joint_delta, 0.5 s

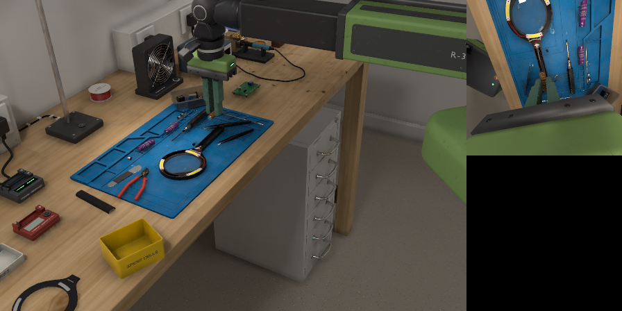R joints -48 198 0 -90 90, 531 533 78, 0 0 -100, 68 74 0, 12. Torso joints 694. Camera -670 744 748, 81 -17 -55, -23 -97 -4

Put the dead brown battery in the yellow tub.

R476496500500499488 T503
